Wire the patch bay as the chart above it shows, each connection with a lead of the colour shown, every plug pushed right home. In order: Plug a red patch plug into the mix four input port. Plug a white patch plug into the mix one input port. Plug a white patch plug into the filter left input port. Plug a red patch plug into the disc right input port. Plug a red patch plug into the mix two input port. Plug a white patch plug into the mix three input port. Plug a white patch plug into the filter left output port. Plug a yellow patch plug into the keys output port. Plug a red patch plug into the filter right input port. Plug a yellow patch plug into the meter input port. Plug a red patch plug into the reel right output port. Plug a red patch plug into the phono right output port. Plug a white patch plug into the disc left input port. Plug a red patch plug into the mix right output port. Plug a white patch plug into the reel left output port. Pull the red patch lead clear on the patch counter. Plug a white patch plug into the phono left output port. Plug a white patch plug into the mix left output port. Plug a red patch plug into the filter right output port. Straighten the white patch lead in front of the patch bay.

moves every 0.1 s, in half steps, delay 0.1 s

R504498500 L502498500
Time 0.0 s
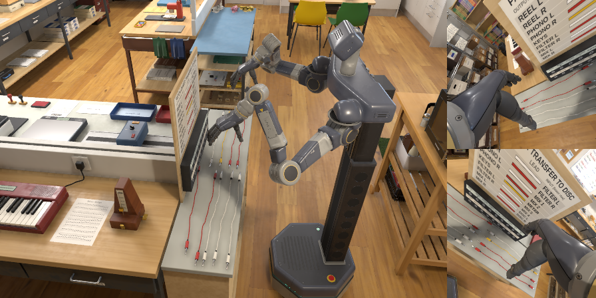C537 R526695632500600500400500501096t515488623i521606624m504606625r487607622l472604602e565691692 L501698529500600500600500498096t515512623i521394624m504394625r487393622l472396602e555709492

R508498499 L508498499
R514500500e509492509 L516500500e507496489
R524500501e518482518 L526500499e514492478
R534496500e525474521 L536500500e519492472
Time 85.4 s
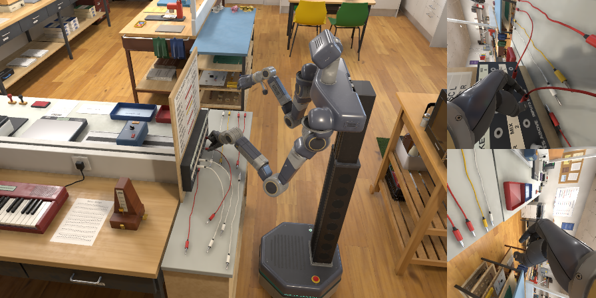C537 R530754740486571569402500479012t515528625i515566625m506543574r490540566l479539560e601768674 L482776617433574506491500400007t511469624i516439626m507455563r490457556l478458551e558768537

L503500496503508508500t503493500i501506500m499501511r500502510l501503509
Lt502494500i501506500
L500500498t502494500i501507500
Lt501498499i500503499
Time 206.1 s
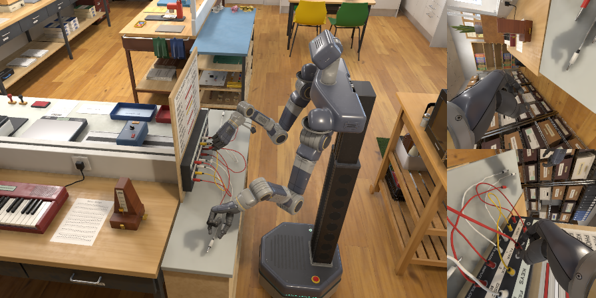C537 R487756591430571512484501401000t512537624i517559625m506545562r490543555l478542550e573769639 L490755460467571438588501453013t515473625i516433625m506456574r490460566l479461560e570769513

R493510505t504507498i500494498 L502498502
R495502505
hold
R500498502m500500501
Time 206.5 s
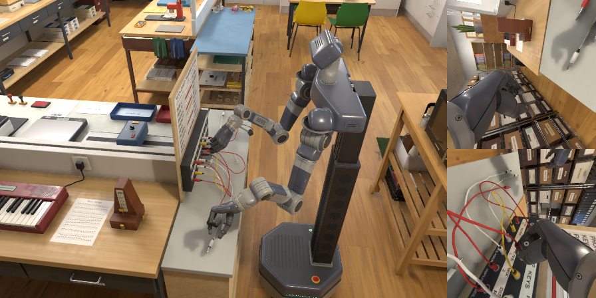C537 R485760592430571510486500401001t513536624i516559625m506545562r490543555l478542550e574770639 L490755460467571438588500453013t515473625i516433625m506456574r490460566l479461560e570769513

hold
hold
hold
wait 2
R504498503
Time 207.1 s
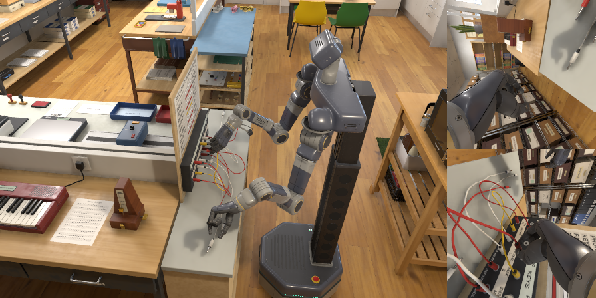C537 R484759592430571510486500401001t513536624i516559625m506545563r490543555l478542550e574770639 L490755460467571438588500453013t515473625i516433625m506456574r490460566l479461560e570769513

hold
hold
hold
R500496504500504500500
R497492504500510496500
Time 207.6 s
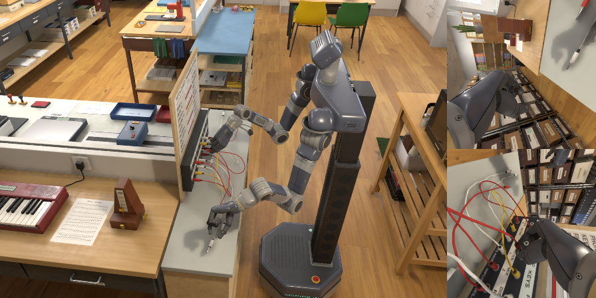C537 R484759592430571510486500401001t513536624i516559625m506545563r490543555l478542550e574770639 L490755460467571438588500453013t515473625i516433625m506456574r490460566l479461560e570769513

R494492503500512496500
R492496503
R494498503t501507498r500500501l500500501
R495498505
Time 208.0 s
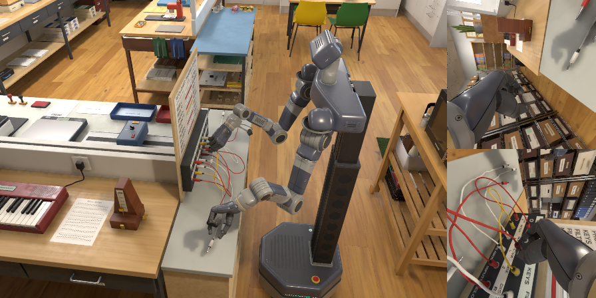C537 R483758593432572514480500402001t513536624i516559625m506545563r490543555l478542550e572769638 L490755460467571438588500453013t515473625i516433625m506456574r490460566l479461560e570769513

R497498504
R497498504
hold
R498500502
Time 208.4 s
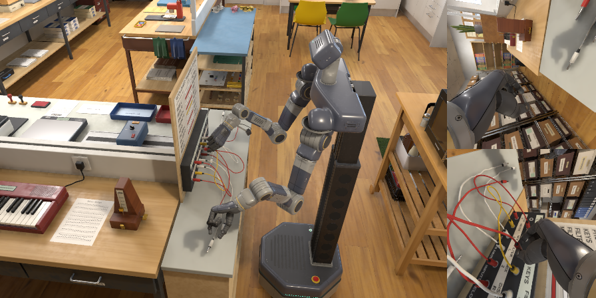C537 R481758593432572514480500402001t513536624i516559625m506545563r490543556l478542551e571768639 L490755460467571438588500453013t515473625i516433625m506456574r490460566l479461560e570769513

R496500502
R492500503
R502498502t501509497i501491497
R504500503t500511496i501489496
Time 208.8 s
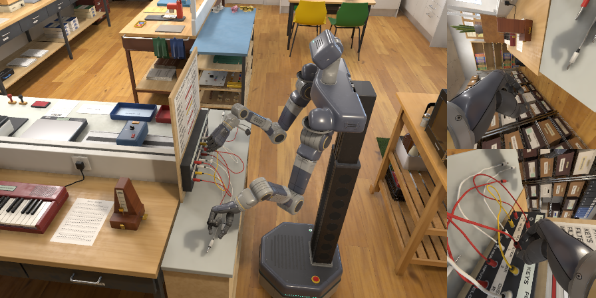C537 R481758593432572514480500402001t514536624i517559625m506545563r490543556l478542551e570768639 L491754460467571438588501453013t515473625i516433625m506456574r490460566l479461560e570769513

hold
Rt501510497r500500499
hold
hold
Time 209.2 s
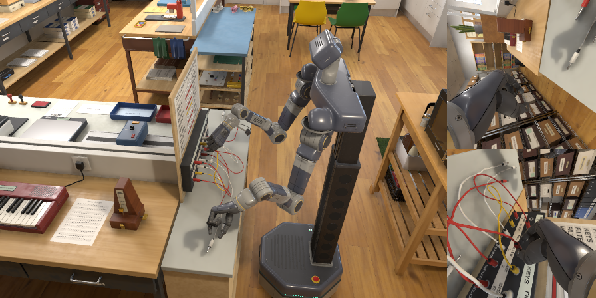C537 R481759593432572514480500402000t513536623i516559625m506545563r490543556l478542551e571768639 L490755460467571438588500453013t515473625i516433625m506456574r490460566l479461560e570769513

Ri501491497
Rt501507498i501494498
R506498501
R510498499i501493498
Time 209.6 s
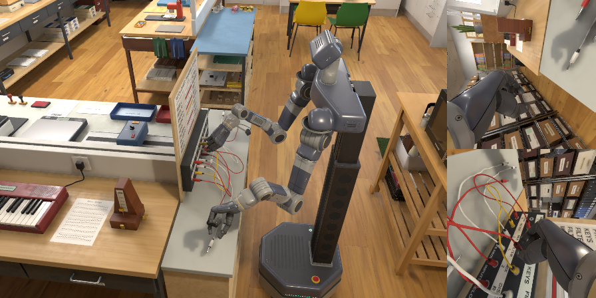C537 R481759593432572514480500402001t513536624i516559625m506545563r490543556l478542551e571768639 L490755460467571438588500453013t515473625i516433625m506456574r490460566l479461560e570769513

R510498497499504494500
R509496495497508488500
R506494497497506490500
hold
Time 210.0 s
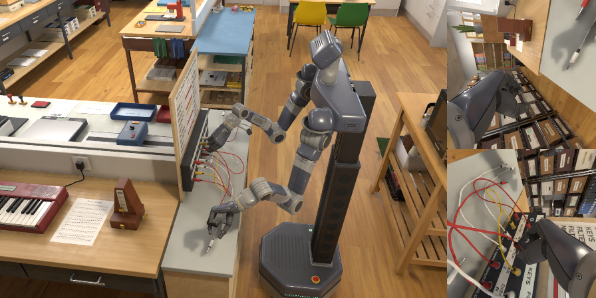C537 R483758592437576515477500403001t513536624i516559625m506545563r490543556l478542551e570768638 L490755460467571438588500453013t515473625i516433625m506456574r490460566l479461560e570769513

hold
hold
hold
R502498502500500498500
R500498504500500496500
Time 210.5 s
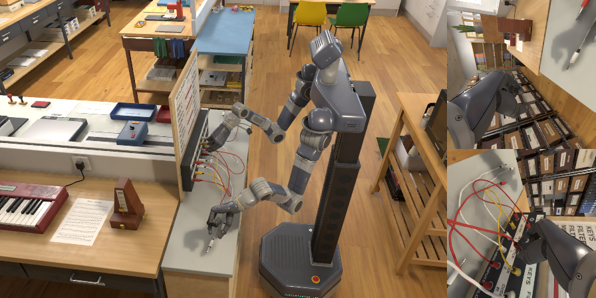C537 R483758592437576516476500403001t513536624i516559625m506545563r490543556l478542551e569767637 L490755460467571438588500453013t515473625i516433625m506456574r490460566l479461560e570769513

R499498504
R497498504
R496498502
R498498502
